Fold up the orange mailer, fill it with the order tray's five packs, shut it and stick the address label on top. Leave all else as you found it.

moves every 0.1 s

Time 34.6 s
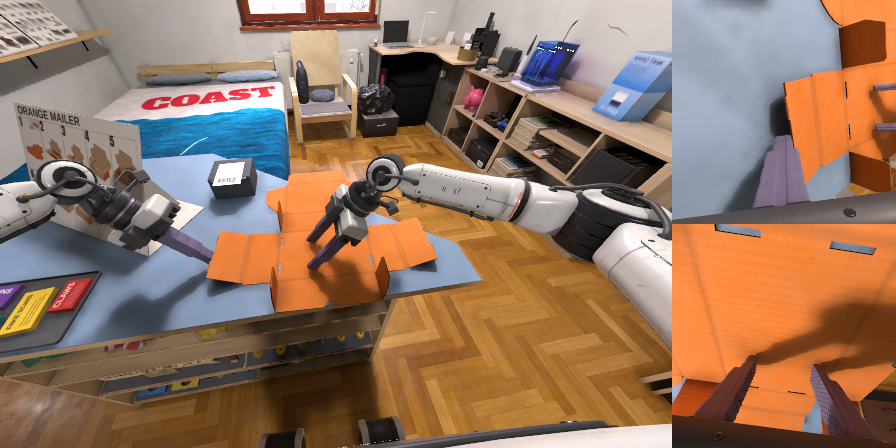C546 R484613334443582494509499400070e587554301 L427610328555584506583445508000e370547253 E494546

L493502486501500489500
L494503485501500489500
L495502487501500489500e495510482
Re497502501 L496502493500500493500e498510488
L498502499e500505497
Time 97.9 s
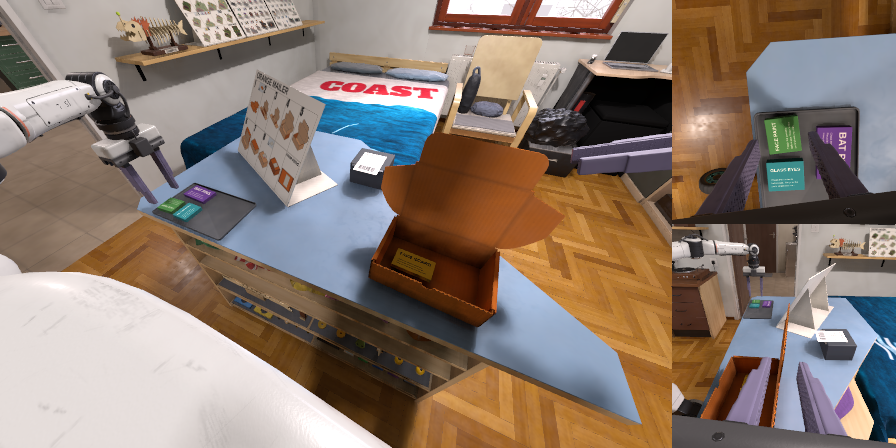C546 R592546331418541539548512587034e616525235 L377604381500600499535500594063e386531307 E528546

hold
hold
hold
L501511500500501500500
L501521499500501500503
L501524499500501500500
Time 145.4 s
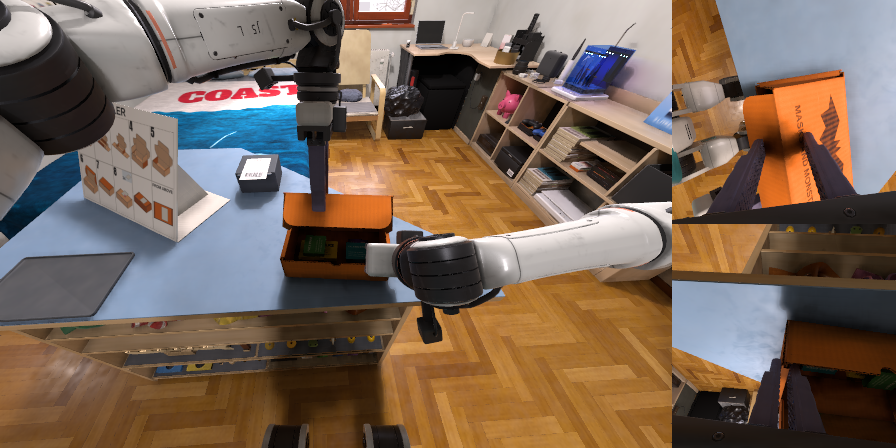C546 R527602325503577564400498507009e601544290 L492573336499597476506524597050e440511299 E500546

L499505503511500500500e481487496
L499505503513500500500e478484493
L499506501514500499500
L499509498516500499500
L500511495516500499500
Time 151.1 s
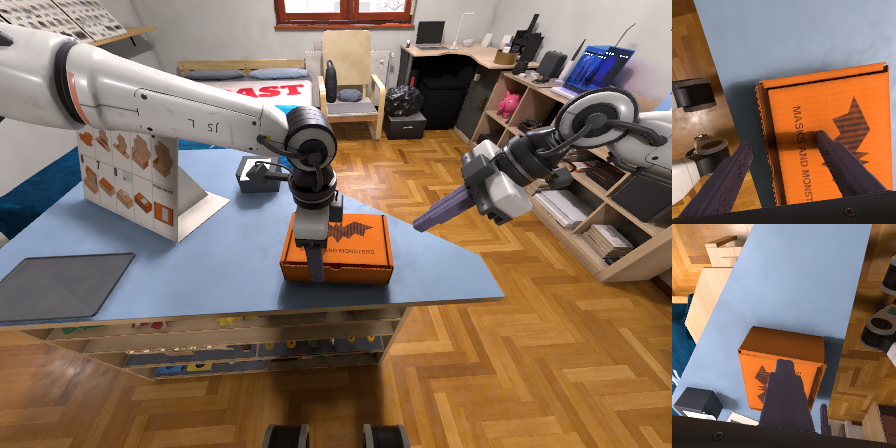C546 R540584328450585516486510402000e625534264 L491599321500600505506495600083e423507296 E500546

L496468508502500501491
L484469528510498501500
L471481546518497502483
L464489555522496503500e483488489
L463492556523496503492e485490490
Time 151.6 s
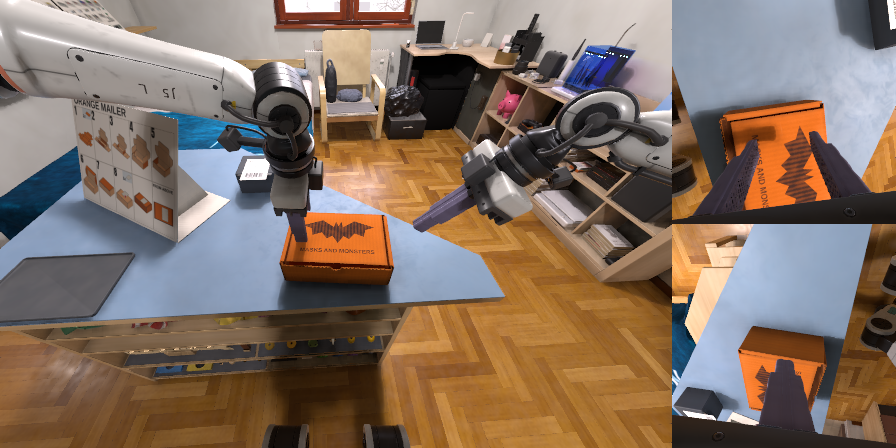C546 R540584328450585516486510402000e626534264 L480587339497596528502472596066e416500291 E500546

L462495555524496503500
L461498554525496503491
L461502551525496503500e482515500
L461506548525496503492e479526503
L461510545525496503500e478536505
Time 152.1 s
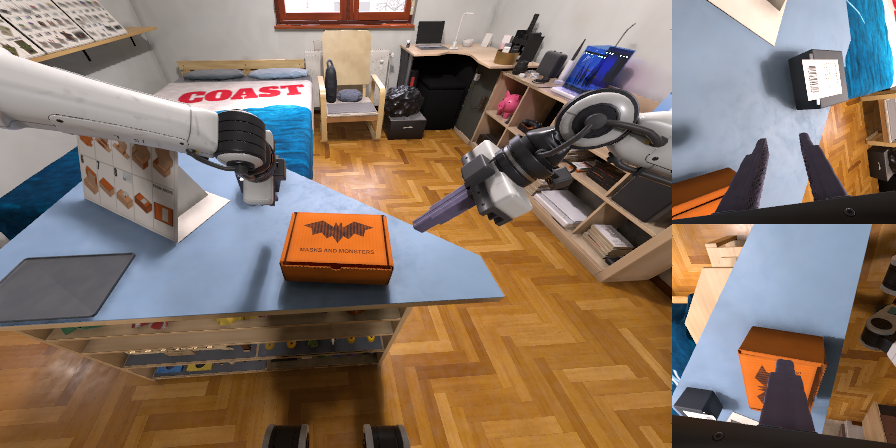C546 R540584328450585516486510402000e626534264 L458587368488574567498433574040e407505289 E500546

L462512541524496503493e481538505
L465512535523496502500e488535505
L470511527521497502500e493530504
L482507515513499502500
hold
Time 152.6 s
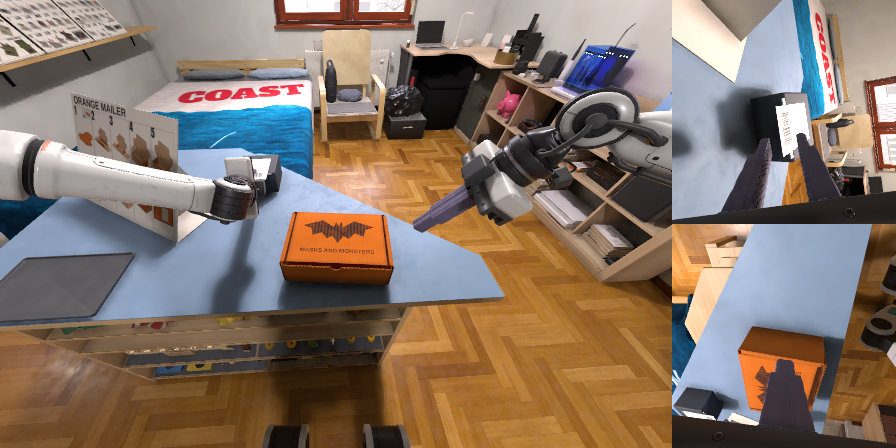C546 R540584328450585516486510402000e626533264 L442592384482544588498411545033e401521291 E500546

L500500500
hold
hold
hold
L499504506
L498508513500499500500
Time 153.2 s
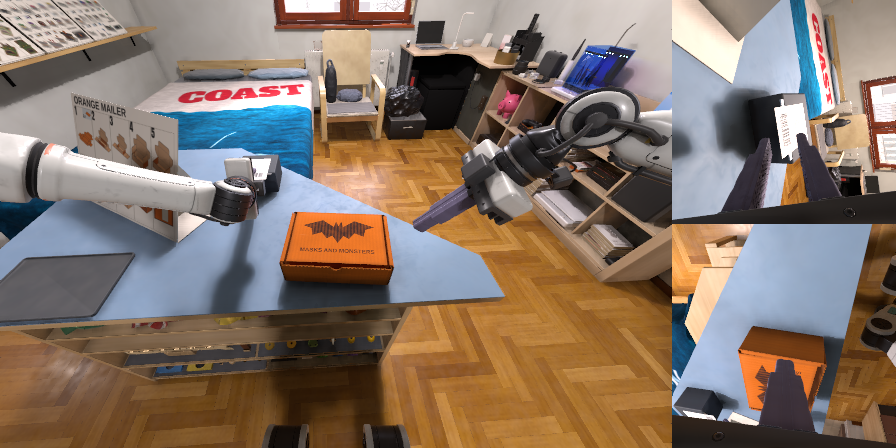C546 R540584328450585516486510402000e625533264 L442593385482544588499410544033e401522292 E500546

L497509516
L497509515500500500493
L497508515
L497508514500500499467
L499503508
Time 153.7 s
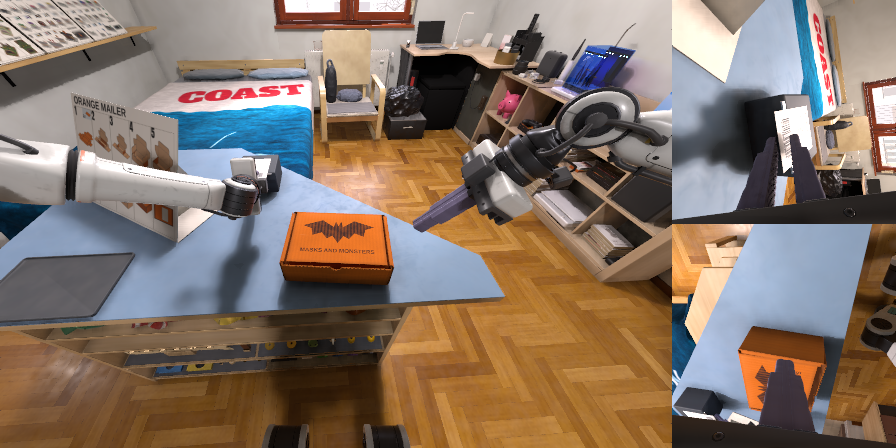C546 R540584328450585516486510402000e625533264 L440598394481544588498410544007e405527294 E500546

L500499502
hold
hold
hold
L500509500
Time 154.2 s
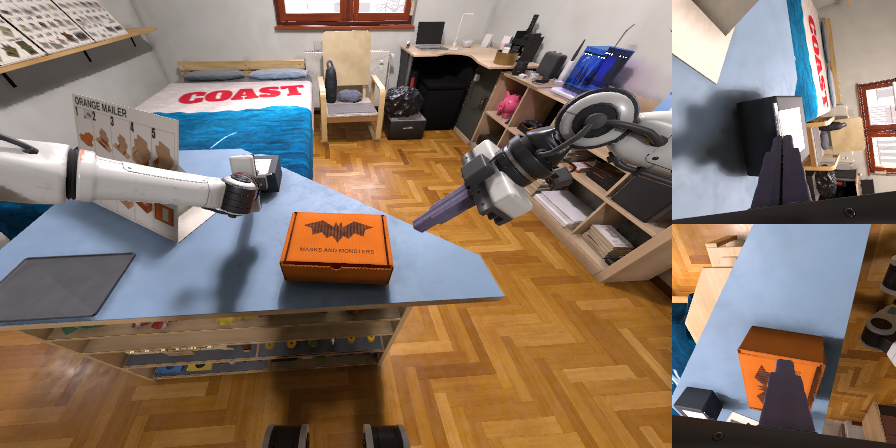C546 R540584328450585516486511402000e625534265 L440595395481541589498409541000e404527295 E500546

L500504501
L500497502
L500489502
L500482503
L500480503e499486497
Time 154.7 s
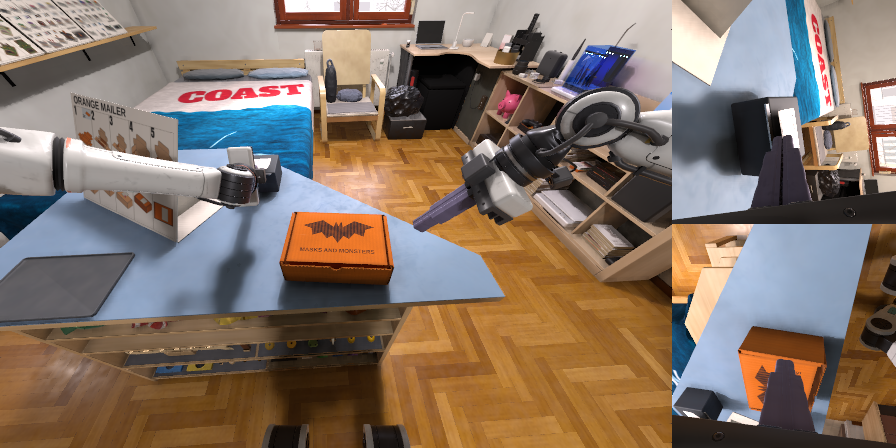C546 R540584328450585516486510402000e625533264 L440591395481544588498410544000e404523294 E500546

L499480501e498485496
L499475497e496483494
L499470494
L500468492
L501470492
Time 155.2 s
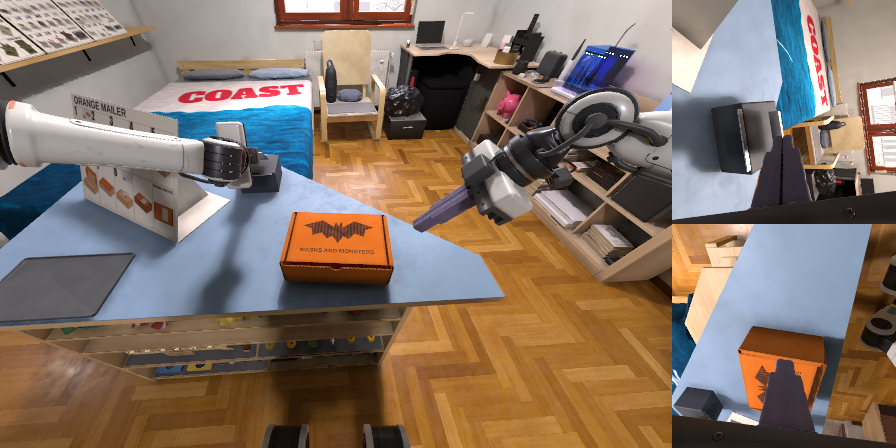C546 R540584328450585516486510402000e626534264 L440576393481544588497410544000e401514290 E500546

L500481495
hold
L500500500
hold
L503499496499500500500
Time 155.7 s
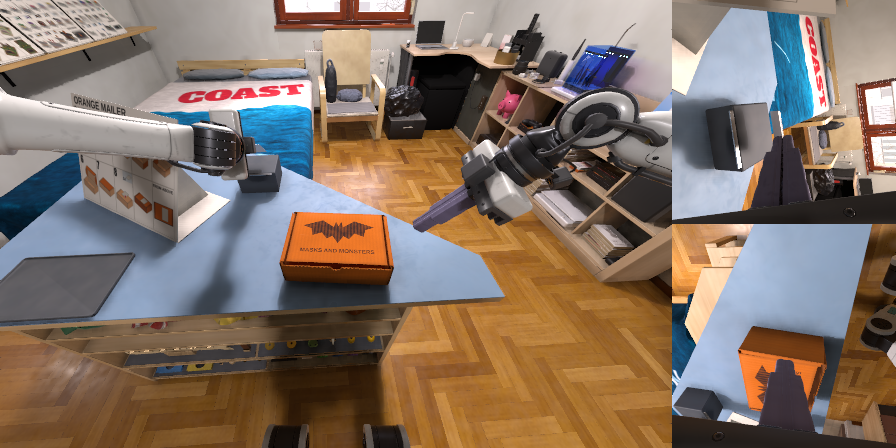C546 R540584328450585516486510402000e626534264 L440571392481544588497410544000e400511288 E500546

L514495479491501499500
L526491461484501497500
L533488451481501496500e506471489
L535488448480501496500e509472490
L534489447481502497500e508477492
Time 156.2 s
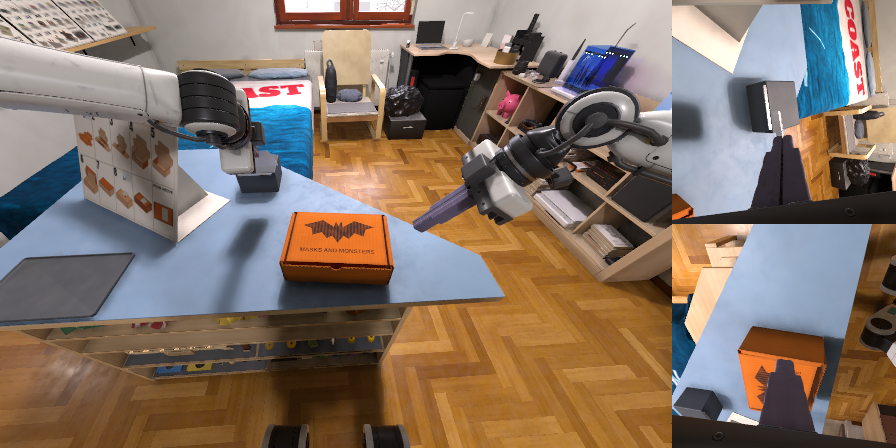C546 R540584328450585516486510402000e625533264 L453566372486566574494425566000e402500284 E500546

L532491447483502497500e508482494
L533492448485501498500e511484496
L536493449486502498500e516486498
L540496454490502499500
L544499461495502499500
